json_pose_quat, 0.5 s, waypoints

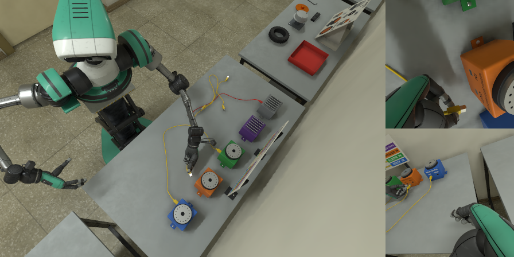R 328 -353 190, -14 81 -57, 96 -4 -29, 96, tips 15 -12 123, 21 106 124, 4 106 125, -13 107 122, -28 104 102. L 644 69 60, 48 -84 -26, -2 -31 95, 1, tips 16 -36 124, 16 -58 126, 6 -45 64, -10 -42 57, -22 -42 51. Base. Camera 811 -189 1207, -27 34 -90, 66 74 9
{"right": {"position": [0.328, -0.353, 0.190], "rotation": [0.404, -0.683, -0.563, -0.230], "gripper": 0.096, "thumb": [0.015, -0.012, 0.123], "index": [0.021, 0.106, 0.124], "middle": [0.004, 0.106, 0.125], "ring": [-0.013, 0.107, 0.122], "little": [-0.028, 0.104, 0.102]}, "left": {"position": [0.644, 0.069, 0.060], "rotation": [0.571, 0.783, 0.138, 0.205], "gripper": 0.001, "thumb": [0.016, -0.036, 0.124], "index": [0.016, -0.058, 0.126], "middle": [0.006, -0.045, 0.064], "ring": [-0.010, -0.042, 0.057], "little": [-0.022, -0.042, 0.051]}, "base": [0.000, 0.000, 0.000]}

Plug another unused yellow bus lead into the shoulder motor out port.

{"right": {"rotation": [0.404, -0.683, -0.563, -0.229]}, "left": {"position": [0.657, 0.071, 0.050], "rotation": [0.636, 0.682, 0.256, 0.253], "gripper": 0.000, "thumb": [0.017, -0.043, 0.122], "index": [0.017, -0.051, 0.123], "little": [-0.021, -0.041, 0.052]}}
